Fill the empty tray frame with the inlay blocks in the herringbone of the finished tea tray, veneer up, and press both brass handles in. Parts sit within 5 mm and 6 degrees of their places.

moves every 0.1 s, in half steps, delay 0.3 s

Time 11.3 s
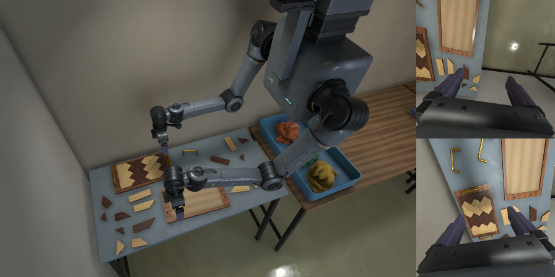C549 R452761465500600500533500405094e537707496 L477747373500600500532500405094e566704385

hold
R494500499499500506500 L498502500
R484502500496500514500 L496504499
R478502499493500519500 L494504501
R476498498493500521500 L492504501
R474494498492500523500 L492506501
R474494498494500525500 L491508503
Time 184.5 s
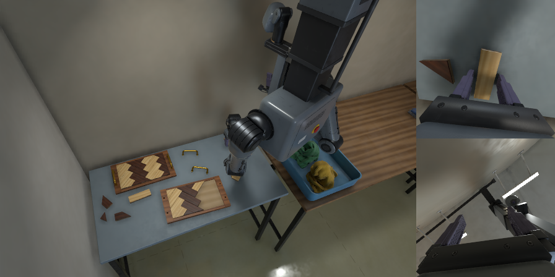C549 R591684534479402503431512429094e669751470 L549824525500600500408500462052e543759436

hold
L500500500500500500497
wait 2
L500500500500500500497
L500500500500500500497
L500500500500500500497
L500500500500500500497
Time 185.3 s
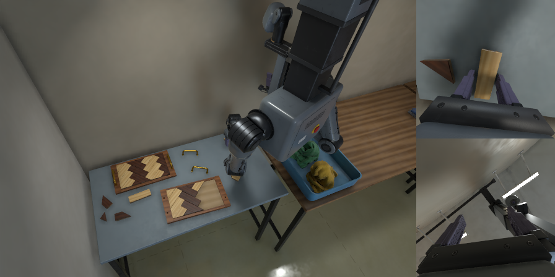C549 R591684534479402503431512429094e669751470 L549824525500600500408500462048e543759436

L500500500500500500497
L500500500500500500497
L500500500500500500497
L500500500500500500497
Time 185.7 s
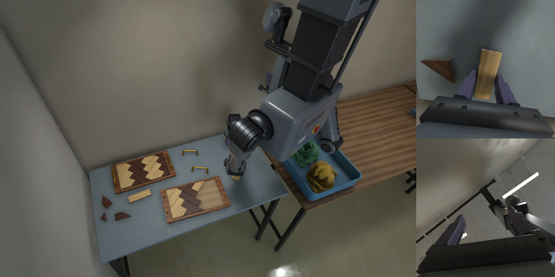C549 R591684534479402503431512429094e669751470 L549824525500600500408500462042e543759436

L500500500500500500497
hold
L500500500500500500497
L500500500500500500497
L500500500500500500497
hold
L500500500500500500497
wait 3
Le508498503
L500498500
L502496498
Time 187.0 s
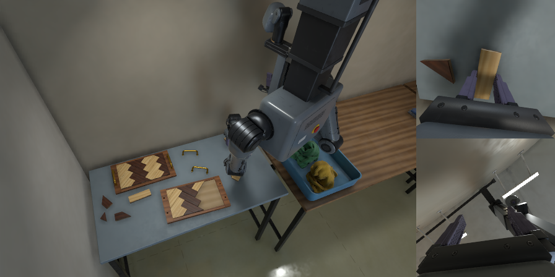C549 R591684534479402503431512429094e669751470 L549824525500600500408500462038e543759436

L500490498
L498482500
L495474495500502500500
L483466477500506500500
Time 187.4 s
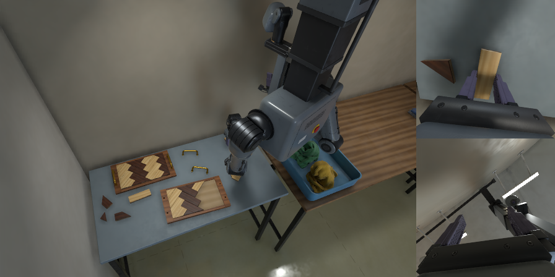C549 R592684534479402503431512429094e669751470 L549823525500600500408500462038e544759436

L471470453500512500500
L454486432500520500500
L444498420500526500500
L442498418500528500500
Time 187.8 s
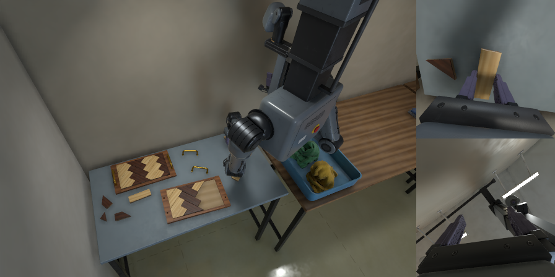C549 R592684534479402503431512429094e669751470 L547818523500600500407500464038e542760433

L442498420500528500500
L443500422498528500500
L446500421498526500500
L450498419500526500500
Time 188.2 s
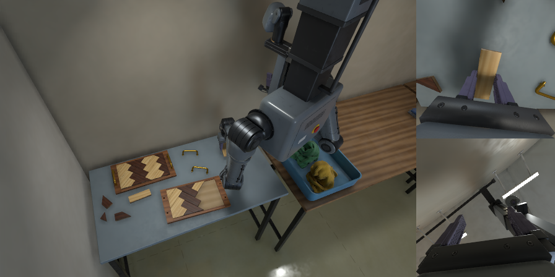C549 R591684534479402503431512429094e669751470 L536815506500600501402500481038e538762416

L454498416500528500500
L459498413500528502500
L464498409500526502500
L464498409498526500500e545478442
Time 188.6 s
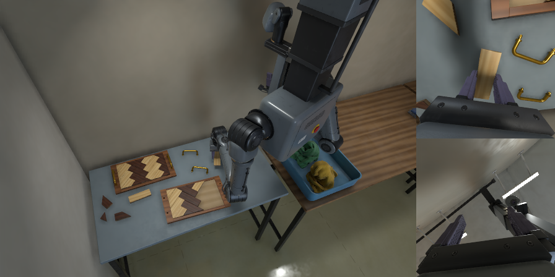C549 R591684534479402503431512429094e669751470 L524815488501600501400500502038e542762399

L464500409498526500500
L466500406500526500500
L470502404500526502500
L475504411500526502500
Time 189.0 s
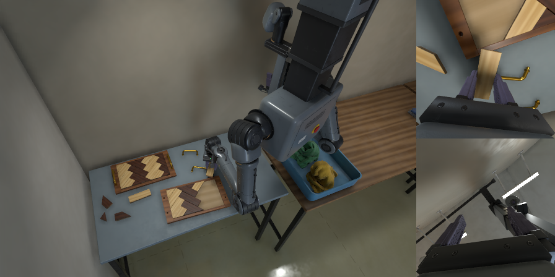C549 R591684534479402503431512429094e669751470 L515814468501600501403500524038e552757385

L477502426500520500500
L480502444500510500500
L486502459
L490504472
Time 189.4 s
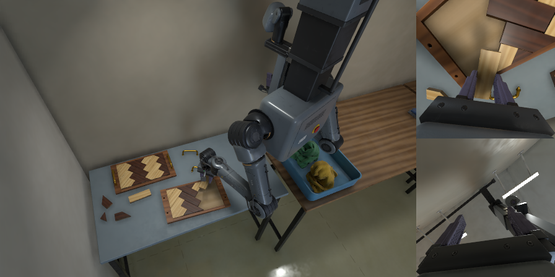C549 R592684534479402503431512429094e669751470 L508815447500600501410500543038e570751381

L495506483
L499508492
L500506498
hold
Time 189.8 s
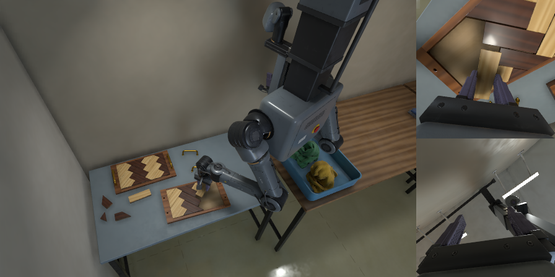C549 R591684534479402503431512429094e669751470 L505815437501600501412500547038e580749387

hold
hold
hold
hold
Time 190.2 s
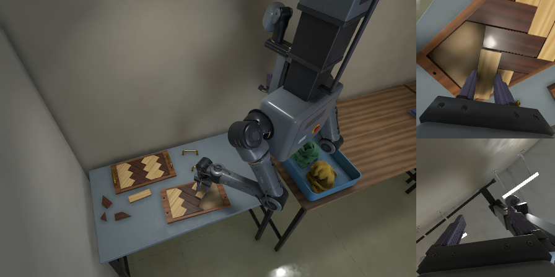C549 R591684534479402503431512429094e669751470 L505817436500600501412500547038e581748388

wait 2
L500502500
L502504502
L502504502
L500506500
L500506498
L500506500
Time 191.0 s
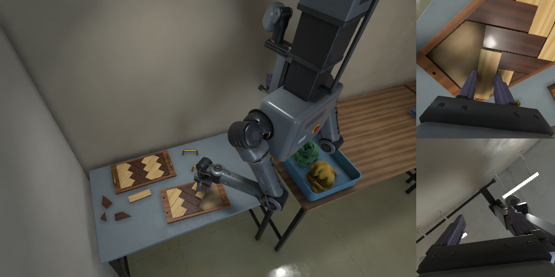C549 R591684534479402503431512429094e669751470 L505817437500600501412500547038e580749387

L500506500
L500506500
L500506500
L500504500
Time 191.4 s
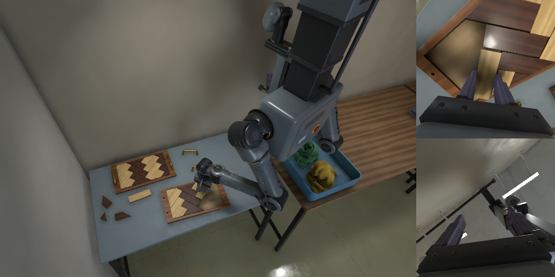C549 R591684534479402503431512429094e669751470 L505818436500600501412500547038e580749387

L500504500
L500504500
hold
L498500500
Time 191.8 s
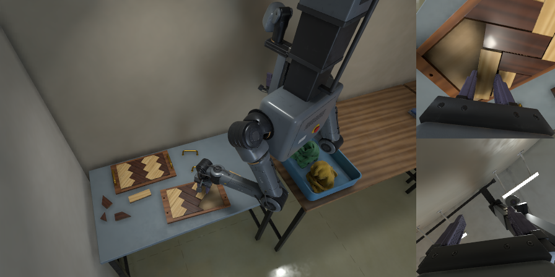C549 R591684534479402503431512429094e669751470 L505820437500600501412500547038e580749387

hold
L498498498
L498498498
L496500499
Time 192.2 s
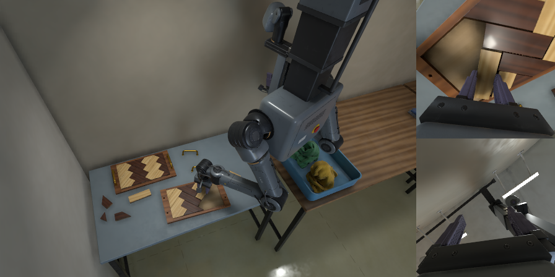C549 R591684534479402503431512429094e669751470 L505820436500600501412500547038e580749387

hold
hold
hold
hold
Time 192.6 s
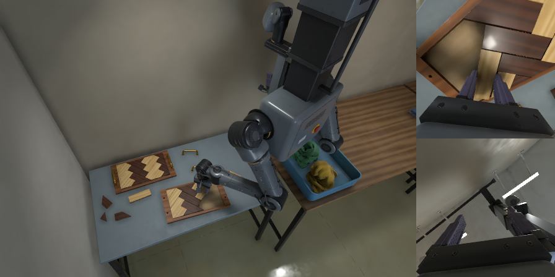C549 R592684534479402503431512429094e669751470 L505820436500600501412500547038e580749388

L498500500
hold
hold
hold
hold
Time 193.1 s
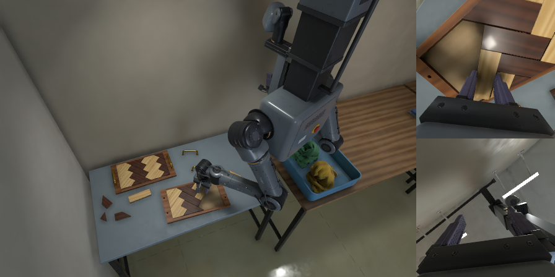C549 R591684534479402503431512429094e669751470 L504820436500600501412500547038e580749388

L500498500500498500500
L498498502
L498500502
L496502499
hold
L500500500
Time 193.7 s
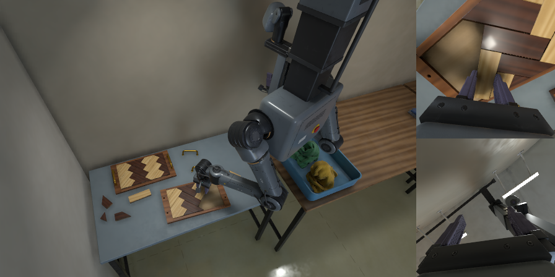C549 R592684534479402503431512429094e669751470 L504820436500600501411500546038e580749388

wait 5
L500500500500500500514
hold
hold
hold
hold
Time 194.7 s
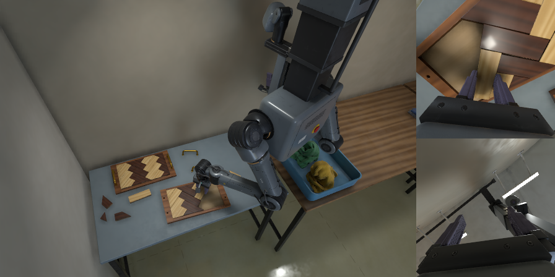C549 R591684534479402503431512429094e669751470 L504820436500600501411500546038e580749389

hold
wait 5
L500496500e492500487
L500492502
L496486501
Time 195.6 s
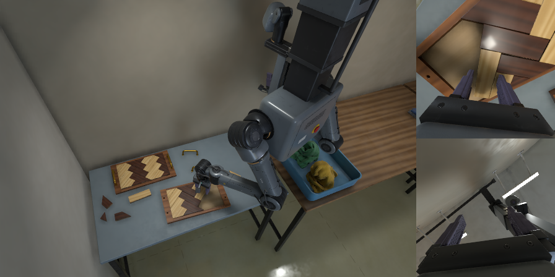C549 R591684534479402503431512429094e669751470 L504820436500600501411500546052e580749389

L486480500498502500500
L458484497500508500500
L430494493500514500500
L418500493500518500500
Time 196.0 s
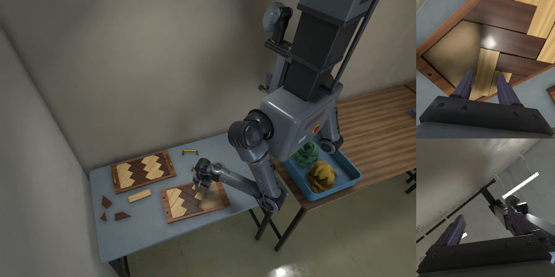C549 R592684534479402503431512429094e669751470 L503818436501600501411500546052e578750387

L412498490500522500500
L408496490500524500500
L405496489500522502500
L402498491500522502500
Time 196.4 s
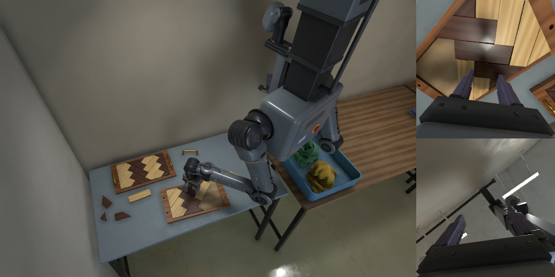C549 R591684534479402503431512429094e669751470 L488816435501600501417500556052e572755397

L406500491498522502500
L408502492498522502500
L408502492500522500500
L406500491500522500500
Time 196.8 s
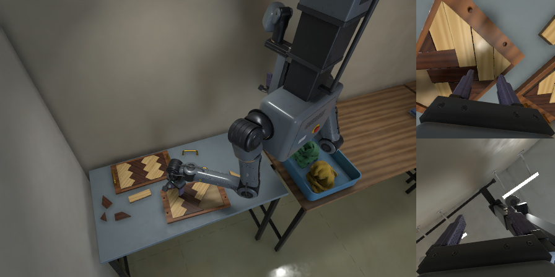C549 R591684534479402503431512429094e669751470 L467816433501600501429500570052e556761408

L405498489500522502500
L405498487500522502500
L407498489500522500500
L410498492500520500500
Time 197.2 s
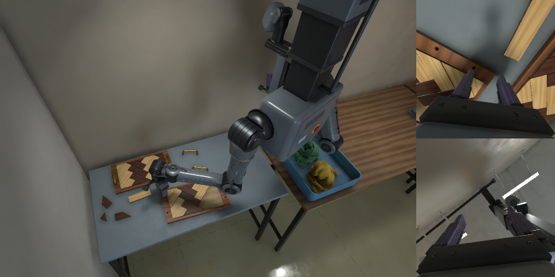C549 R591684534479402503431512429094e669751470 L446816431501600500442501581052e537762414

L418500495500516502500
L440506497500510502500
L462512496
L482516497
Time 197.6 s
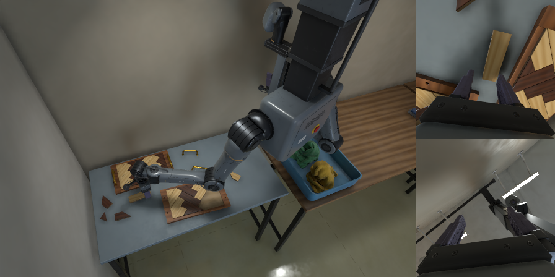C549 R591684534479402503431512429094e669751470 L425816429501600500456501590052e517759416

L494518499
L500516500
L502510500
hold
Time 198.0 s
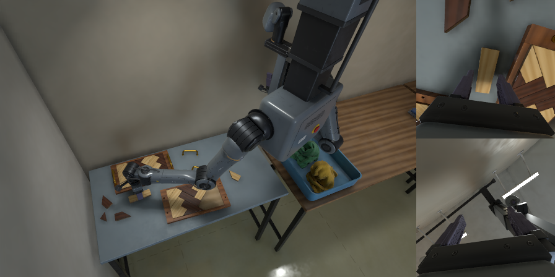C549 R591684534479402503431512429094e669751470 L418819428501600500459501591052e507755415

hold
hold
hold
hold
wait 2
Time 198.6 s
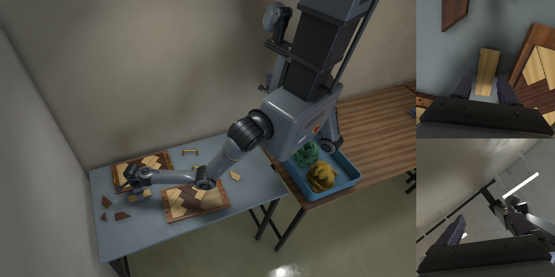C549 R591684534479402503431512429094e669751470 L418821428500600500458500591052e507755415

L500502500
L500504500500498500500
L500506500
L500508500
L500508500
L500508502
L498506502
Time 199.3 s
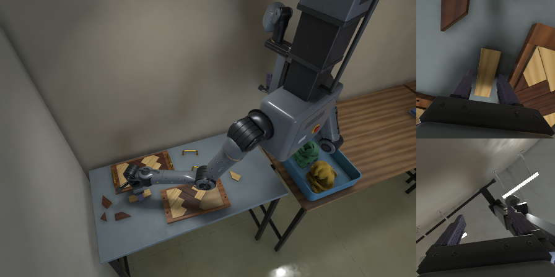C549 R591684534479402503431512429094e669751470 L418822428500600500458500591052e507755415

L498504500
hold
L500500500
hold
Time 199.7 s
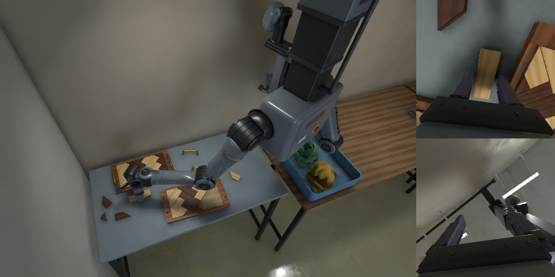C549 R591684534479402503431512429094e669751470 L418824428500600500458500591052e506755415

hold
hold
L500500500500500500497
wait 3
L500500500500500500497
hold
L500500500500500500497
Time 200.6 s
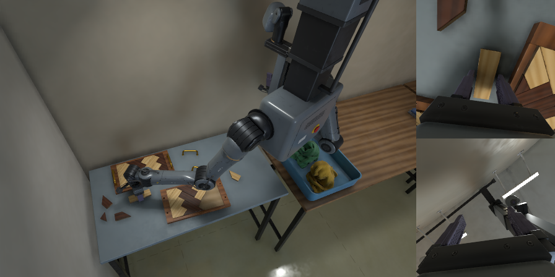C549 R591684534479402503431512429094e669751470 L418824428500600500458500591049e506755415

hold
L500500500500500500497
hold
L500500500500500500497
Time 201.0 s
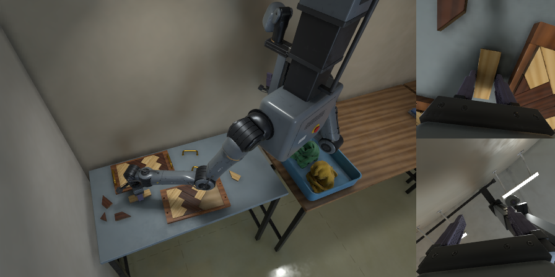C549 R591684534479402503431512429094e669751470 L418824428500600500458500591043e506755415

hold
L500500500500500500497
hold
L500500500500500500497
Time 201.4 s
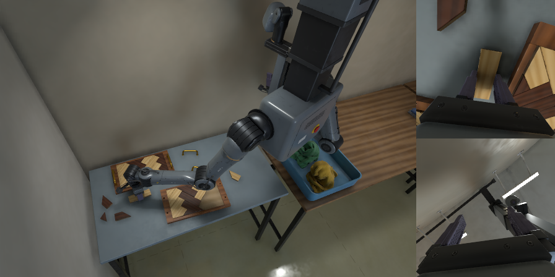C549 R591684534479402503431512429094e669751470 L418824428500600500458500591038e506755415

L500500500500500500497
hold
L500500500500500500497
hold
L500498500
L500494500
L500488500
L500480500
L514472502500498500500
L535468508500494500500
L565476512500492498500
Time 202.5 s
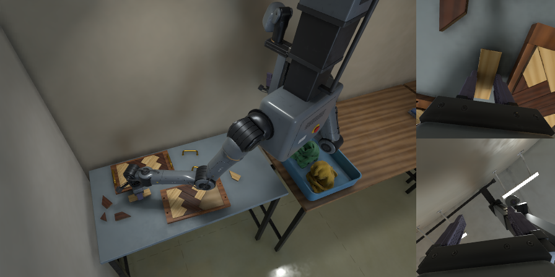C549 R591684534479402503431512429094e669751470 L418822428500600500458500591038e506755415

L586488518500488498500
L596498519500486500500
L601502516500486500500
L601504512500486500500
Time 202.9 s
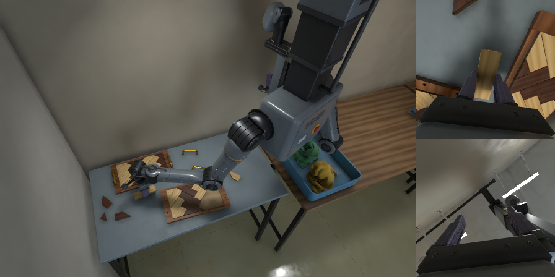C549 R591684534479402503431512429094e669751470 L428816430500600500453500588038e515758416

L597502511500486498500
L597500515500486498500
L599500515500486500500
L601500514500486500500
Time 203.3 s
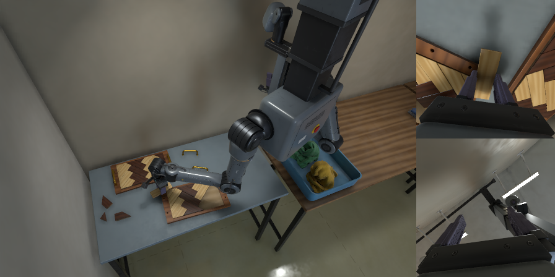C549 R592684534479402503431512429094e669751470 L450816434500600500444500583038e536762414

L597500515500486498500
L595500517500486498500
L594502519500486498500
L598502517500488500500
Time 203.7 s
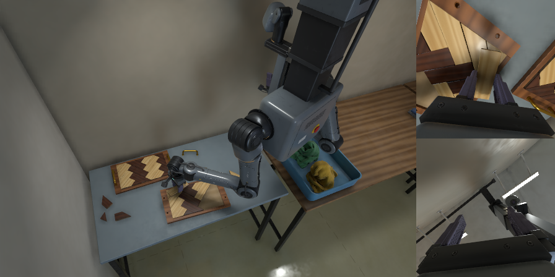C549 R592684534479402503431512429094e669751470 L472816437500600500435500576038e556761408

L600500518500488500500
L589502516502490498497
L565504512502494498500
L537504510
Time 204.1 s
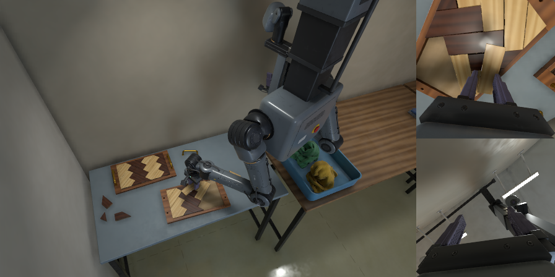C549 R592684534479402503431512429094e669751470 L494816441500600500427500569035e570756396

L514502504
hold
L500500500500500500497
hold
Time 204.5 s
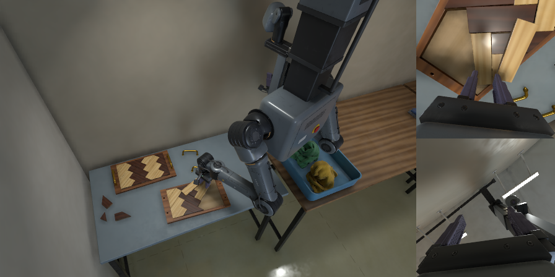C549 R592684534479402503431512429094e669751470 L507816443500600500425500566033e574750383

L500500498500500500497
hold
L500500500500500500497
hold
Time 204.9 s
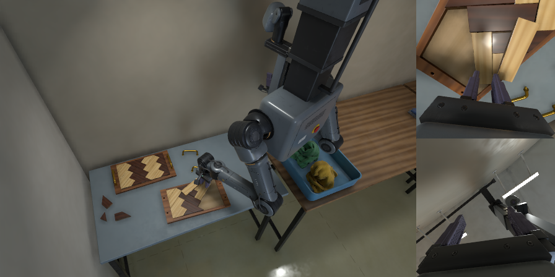C549 R591684534479402503431512429094e669751470 L507816443500600500425500566026e574750383

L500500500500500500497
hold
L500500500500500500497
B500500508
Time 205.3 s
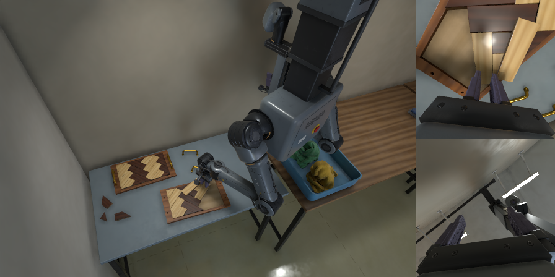C549 R591684534479402503431512429094e669751470 L507816443500600500425500566020e574750383

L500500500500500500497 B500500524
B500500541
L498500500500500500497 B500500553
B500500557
